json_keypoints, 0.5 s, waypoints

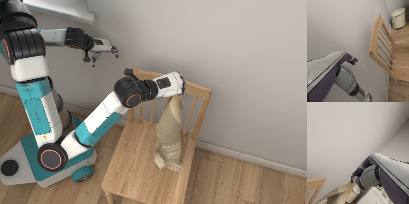R 429 -439 1175, 50 -1 -87, 86 -12 49, 0, tips 16 41 122, 23 49 119, 7 49 123, -8 29 64, -17 31 57. L 309 -43 926, 0 0 -100, -100 0 0, 93, tips 15 10 122, 23 -103 119, 6 -105 123, -9 -32 79, -18 -32 71. Camera 41 -901 2142, 26 41 -88, 88 -48 3
{"right": {"points": [369.1, -437.6, 1278.9, 420.2, -437.7, 1169.8, 437.4, -440.2, 1179.7], "thumb": [16.2, 41.4, 122.0], "index": [23.0, 48.6, 119.2], "middle": [6.8, 48.6, 123.2], "ring": [-7.6, 28.8, 64.0], "little": [-17.2, 31.3, 56.5]}, "left": {"points": [309.0, -42.7, 1046.3, 252.7, -42.6, 926.2, 365.8, -42.6, 926.4], "thumb": [15.0, 9.9, 122.0], "index": [23.4, -103.4, 119.1], "middle": [6.0, -104.9, 122.9], "ring": [-8.9, -31.6, 79.0], "little": [-18.4, -32.2, 70.9]}}

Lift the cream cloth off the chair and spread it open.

{"right": {"points": [369.1, -437.6, 1279.4, 420.2, -437.8, 1170.4, 437.4, -440.3, 1180.3], "thumb": [17.3, 58.6, 113.1], "index": [20.9, 42.8, 117.0], "middle": [4.8, 38.1, 117.4], "ring": [-7.8, 29.0, 62.8], "little": [-16.7, 31.2, 57.4]}, "left": {"points": [309.1, -42.8, 1046.7, 252.8, -42.7, 926.6, 365.9, -42.7, 926.8], "thumb": [15.0, 9.7, 122.0], "index": [23.3, -103.4, 119.1], "ring": [-8.9, -31.3, 78.0], "little": [-18.1, -32.4, 71.3]}}
